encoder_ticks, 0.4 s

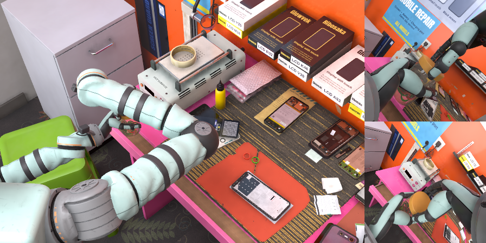R joints 67 59 -48 122 102 -143 154, 502 -224 181, 0 0 -100, 81 -59 0, 54, tips 11 4 104, 18 71 105, 4 70 105. L joints 46 -3 -48 74 -17 -13 140, 502 -250 143, 0 -100 2, -100 0 3, 29, tips 12 -11 106, 18 -56 104, 4 -50 105. Torso joints 205. Camera -422 -506 1262, 63 9 -77, 7 -100 -6
2811,2721,1504,3433,3213,420,3805,54,11,4,104,18,71,105,4,70,105,2576,2011,1506,2893,1854,1899,3642,29,12,-11,106,18,-56,104,4,-50,105,205

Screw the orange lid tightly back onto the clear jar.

2810,2720,1502,3432,3213,420,3806,72,12,-6,103,18,82,105,3,82,105,2575,2011,1507,2894,1853,1897,3641,15,16,-39,102,17,-39,99,4,-41,102,205
